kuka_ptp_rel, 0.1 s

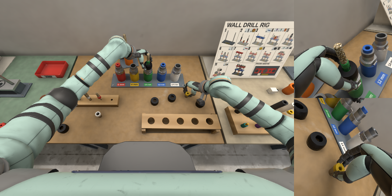R joints 22 55 -35 112 60 -63 35, 445 -228 837, 0 0 -100, 87 50 0, 17, tips 14 24 104, 20 53 106, 6 55 105. L joints 53 22 -36 75 75 -68 45, 577 -4 924, -18 -44 -88, -93 38 0, 56, tips 13 -5 105, 20 -74 106, 5 -74 105. Torso joints 285. Base. Head 0 56. Camera 106 -1 1396, 49 0 -87, 0 -100 0

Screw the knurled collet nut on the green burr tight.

R: PTP_REL {A1 0.55, A2 0.23, A3 0.09, A4 0.52, A5 0.58, A6 -0.85, A7 0.69}
R: GRIP(2.3)
L: PTP_REL {A1 0.43, A2 0.19, A3 0.05, A4 0.42, A5 0.30, A6 -0.62, A7 0.72}
